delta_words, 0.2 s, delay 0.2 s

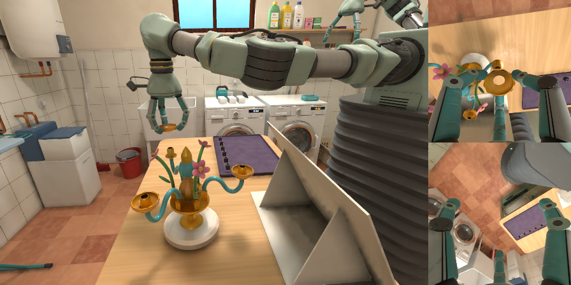R 587 -70 1034, 0 100 0, -88 0 -48, 142, tips 0 -82 147, 71 41 147, -71 41 147. L -138 183 583, -1 100 3, -46 -3 89, 49, tips 0 32 146, 28 -16 146, -28 -16 146. Base. Camera 452, -1 38 93, 100 2 0

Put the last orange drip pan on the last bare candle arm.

R right 0 L right 1 down 30 near 2 tipaway 0 close 15t500489496i487507496m513509495 B500500500
